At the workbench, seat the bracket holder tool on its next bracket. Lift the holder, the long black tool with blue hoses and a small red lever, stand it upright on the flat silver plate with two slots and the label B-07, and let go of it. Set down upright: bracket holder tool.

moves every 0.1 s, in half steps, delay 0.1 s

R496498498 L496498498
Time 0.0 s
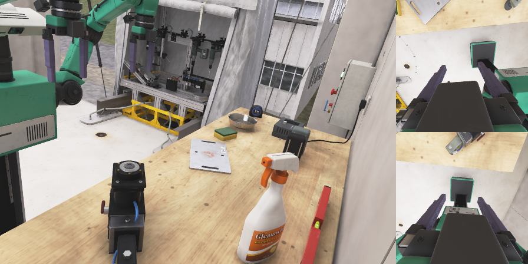C523 R425552428500600500449500414080e367528404 L459556503500600500449500414080e401532533

L499500506498500495500
L504506515496498489500e492518530
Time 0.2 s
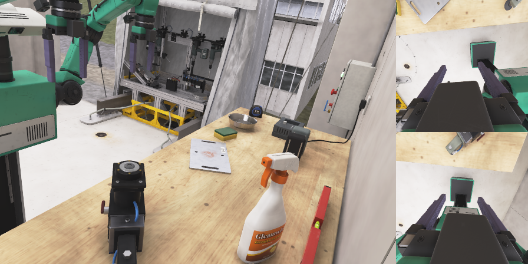C523 R425551428500600500449500414080e367528404 L459556503500600500449500414080e401532533

L508512524492498480500e492534549
R494500499 L516516528488498474500e492552563
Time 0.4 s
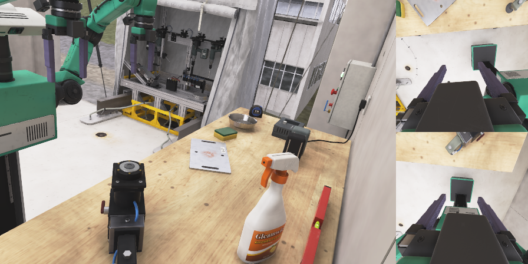C523 R425552428500600500449500414080e367528404 L460557505506600498450501413080e400533536

R492500494 L523520522488502470500e495560562
R492498489 L531524509487506467500
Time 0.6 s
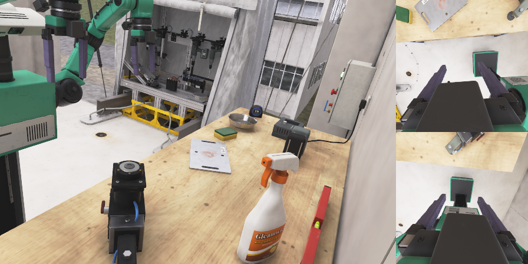C523 R425552428500600500449500414080e366528404 L461559507513599494451501413080e399539543

R490498484 L540528491485508466500
R487498480 L543530474487512467500
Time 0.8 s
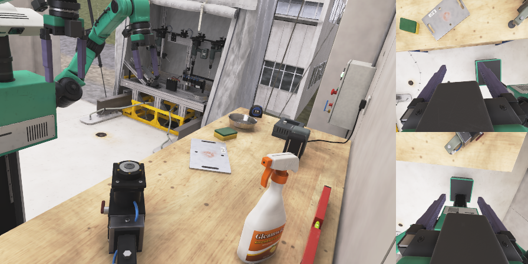C523 R424552427500600500449500414080e366528403 L466563508528595486448503414080e399546549

R485500480 L549528464489514468500
R484500477e490502475 L557524456490514466500e520548523
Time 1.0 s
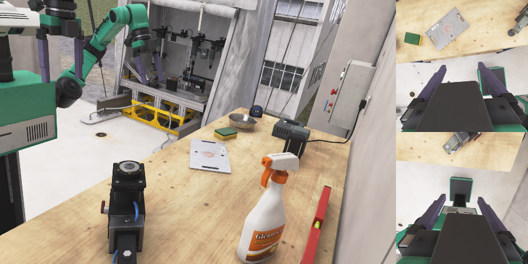C523 R423552425500600500449500414080e364527401 L470565506537591481446504416080e399552553

R484498474 L566520450491512464500
R484500472 L574518443491510464500
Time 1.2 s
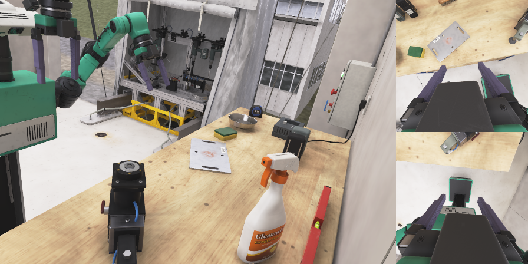C523 R421552422500600500449500414080e363528399 L479569500549583474441509420080e401558556

R484500474 L580516445488508465500
R484498474 L586516451486504464500
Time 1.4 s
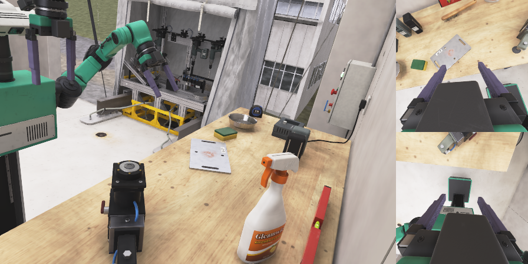C523 R420552420500600500449500414080e361528396 L485571495556577470440513421080e404561557

R485498480 L585516452482502464500
R489498486 L581514448475502468500
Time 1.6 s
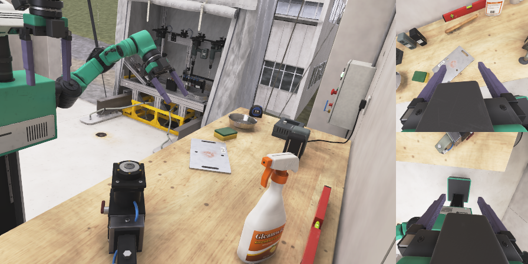C523 R419552416500600500449500414080e360528394 L497573488567565464441517421080e407563557

R493498492 L564506440475502470500
L545496431475504470500
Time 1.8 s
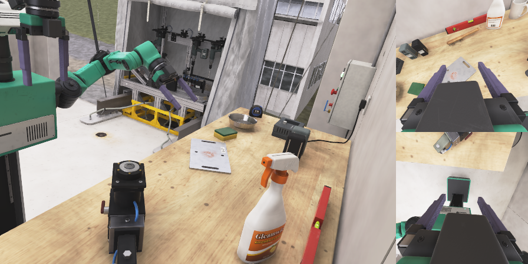C523 R418552415500600500449500414080e359528393 L504574483571557459441516421080e410565557

L523480425475504470500
L506468423475504470500
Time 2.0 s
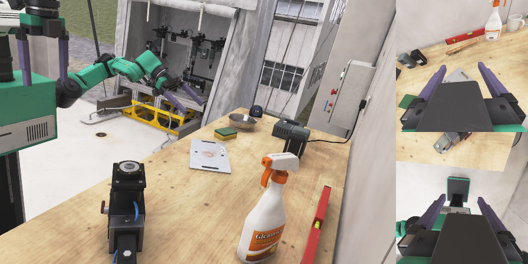C523 R418552415500600500449500414080e358528393 L509574475576545453442515420080e414567556

L490458424475504470500
L478448425475504470500
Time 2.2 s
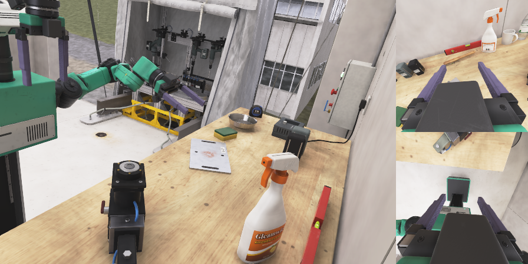C523 R418552415500600500449500414080e358528393 L510571466579532448442513420080e419572555

L473446427474502472500
L468446429471500473500
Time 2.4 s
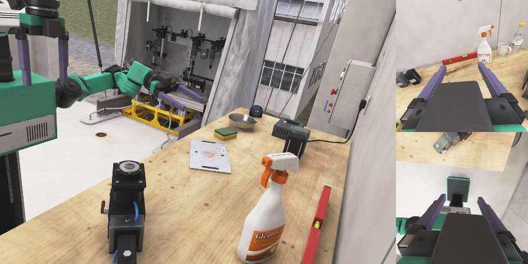C523 R418552415500600500449500414080e358528393 L507566458581518444441512420080e424577553

L461448428470498474500
L455452423471496477500
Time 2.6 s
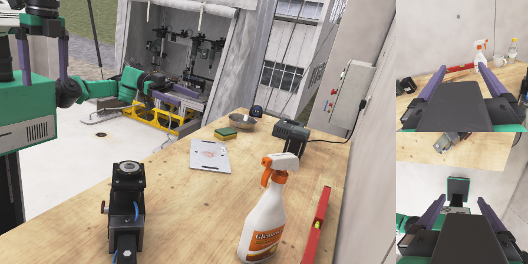C523 R418552415500600500449500414080e359528393 L503559448582500442442509419080e432586549

L450464416474494481500
L447478412477492484500
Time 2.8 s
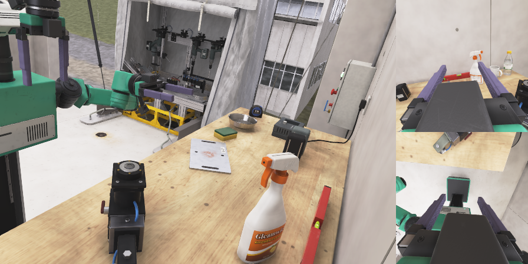C523 R418552415500600500449500414080e359528393 L497554439582488444444504417080e440596539

L446498414482490491500
L445516416488490497500
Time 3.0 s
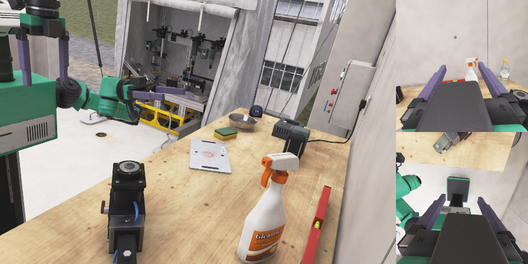C523 R418552415500600500449500414080e359528393 L491552429583479448446500416080e446605524

L445530420493488501500e511524385
L444544422498486504500
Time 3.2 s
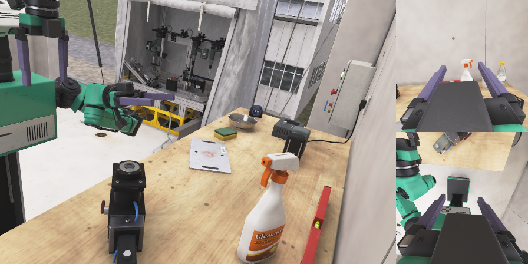C523 R418552415500600500449500414080e358528393 L487554422584478451449498414080e449609510

L444556427501486507500
L448564433504486511500
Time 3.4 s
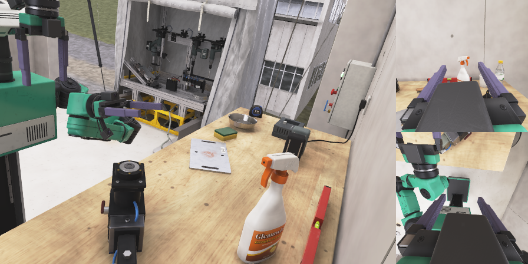C523 R418552415500600500449500414080e358528393 L479561411588479457455496411080e449611497

L449572440507486512500
L448578446508484515500e465514421
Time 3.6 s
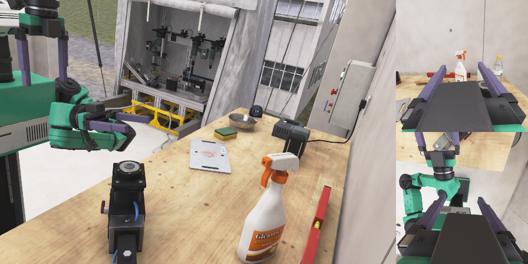C523 R418552415500600500449500414080e359528393 L473568404591483462460496408080e446614486

L447582452507482517500e459512425
L447586459507482517500e448520433
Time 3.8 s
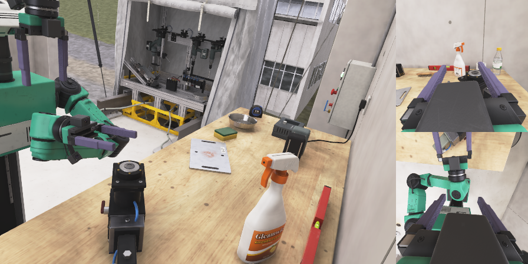C523 R418552415500600500449500414080e358528393 L468577398594490467467496406080e442616477

L450582469507484517500e434534444
L454570480508484515500e427540454
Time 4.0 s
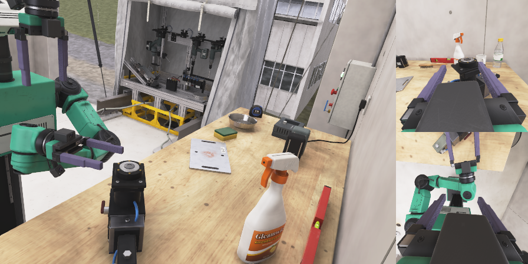C523 R418552415500600500449500414080e358528393 L463585395596495472472497404080e436618470

L462556486507488512500e434534466
L471542491505492509500e451520477
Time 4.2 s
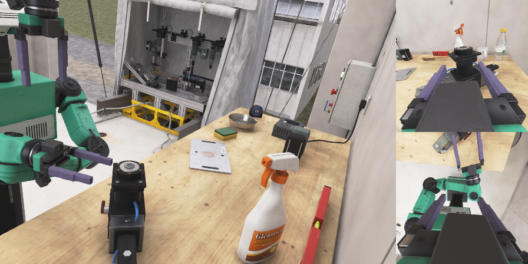C523 R418552414500600500449500414080e358528393 L457594392598502480480499402080e428622465

L482524496504494506500
L494508499
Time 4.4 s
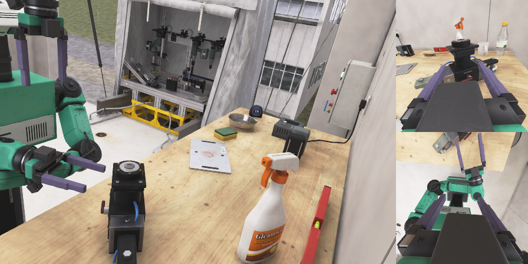C523 R417552414500600500449500414080e358528393 L455598391598505482482500402080e422625462

L499500502
hold
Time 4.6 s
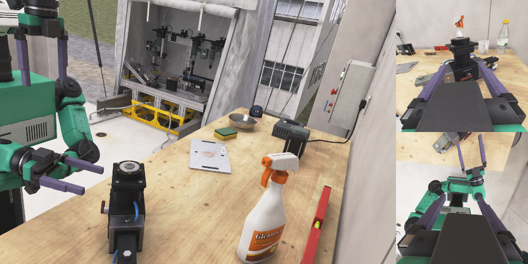C523 R418552414500600500449500414080e358528393 L454599391598506483483501401080e421625461

hold
hold
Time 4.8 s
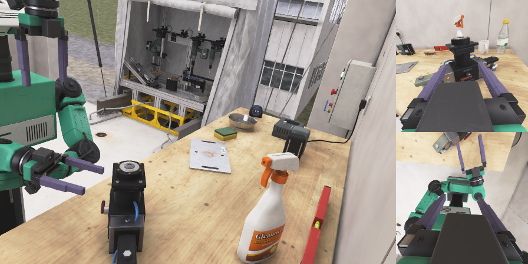C523 R418552415500600500449500414080e358528393 L454599391598506483483501401080e421625461

R496498503
R496498505
L498496504
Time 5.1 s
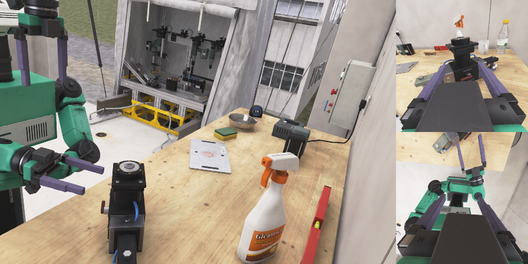C523 R417552415500600500449500414080e358528393 L454599391598506483483501401080e421625461

hold
R498498504
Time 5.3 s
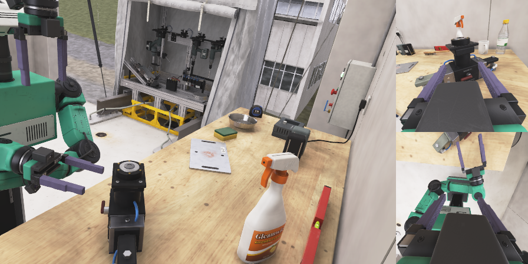C523 R417552415500600500449500414080e358528393 L454599391598506483483501401080e421625461

hold
L504500502
L521500497
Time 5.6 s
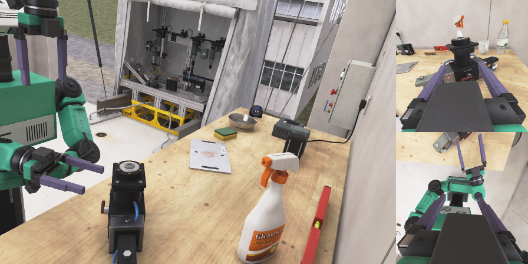C523 R417552415500600500449500414080e358528393 L454599391598506483483501401080e421625461

L544500492
L567502490497500501500
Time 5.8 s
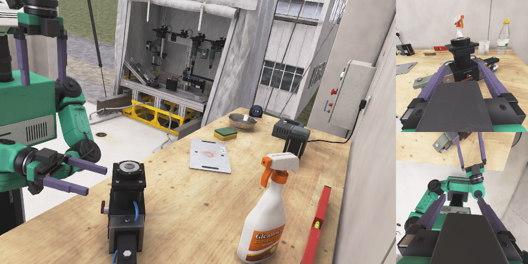C523 R417551415500600500449500414080e358528393 L457599390598506483483501401080e422625462

L583504489
L583504489
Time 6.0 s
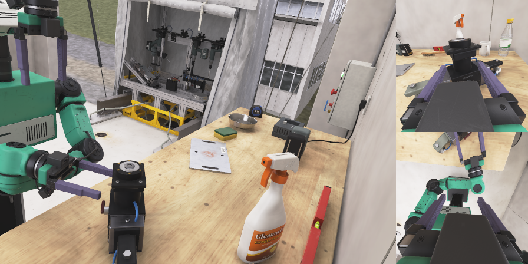C523 R417552415500600500449500414080e358528393 L466599388598507483483500401080e424624462

L571504490
L553502492
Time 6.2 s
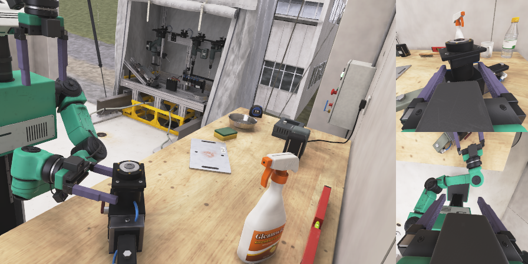C523 R417552415500600500449500414080e358528393 L475600387598507484484500401080e426622463

L533498496
L516498499
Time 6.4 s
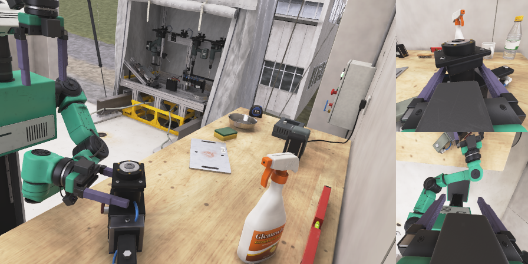C523 R417552415500600500449500414080e358528393 L480600386598507484484500401080e428621463

hold
hold
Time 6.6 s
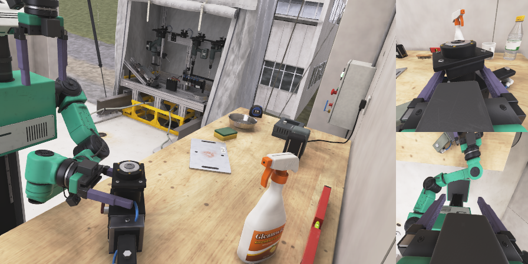C523 R417552415500600500449500414080e358528393 L481600386598507483483499401080e428621463

L498498504500500500460
L498500504500500500460
L499500502500500500460
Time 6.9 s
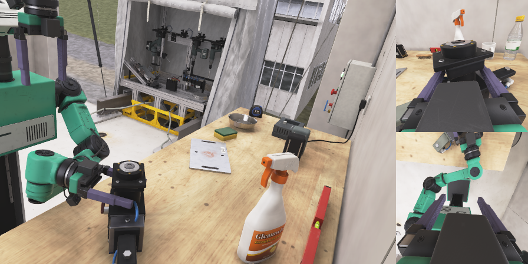C523 R417551415500600500449500414080e358528393 L481600386598507483483500401080e428621464

L499498502500500500460
L498498499500502500460
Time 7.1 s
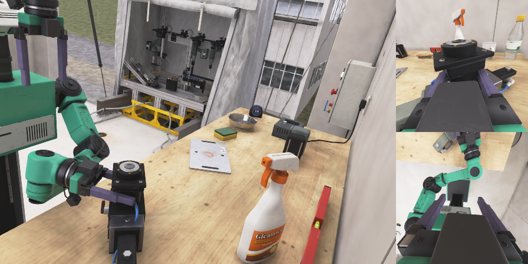C523 R417551415500600500449500414080e358528393 L482601386598507483483500401059e428621464

L498498499500502500490
L498498499500502500490
L498498499500502500490
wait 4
L497478501e510488498
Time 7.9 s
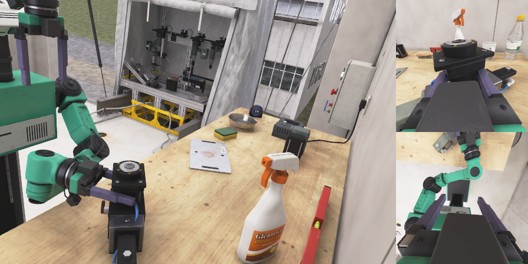C523 R417551415500600500449500414080e358528393 L482601386598507483483500401059e428621464

L497460501
L497444501
